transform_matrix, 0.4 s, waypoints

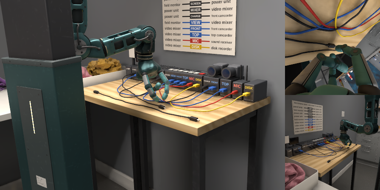R 243 -181 38, -23 -53 -82, -32 -75 58, 27, tips 0 30 106, 16 9 152, -15 9 153. Base. Camera -724 -786 355, 79 55 -26, 56 -83 -5
matrix: 0.918 -0.325 -0.229 0.243 -0.397 -0.750 -0.528 -0.181 -0.001 0.576 -0.817 0.038; gripper: 0.027; thumb: 0.000 0.030 0.106; index: 0.016 0.009 0.152; middle: -0.015 0.009 0.153
base: 0.000 0.000 0.000

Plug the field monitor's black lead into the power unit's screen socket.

matrix: 0.918 -0.325 -0.229 0.244 -0.397 -0.750 -0.528 -0.183 -0.001 0.576 -0.817 0.010; index: 0.016 0.009 0.153
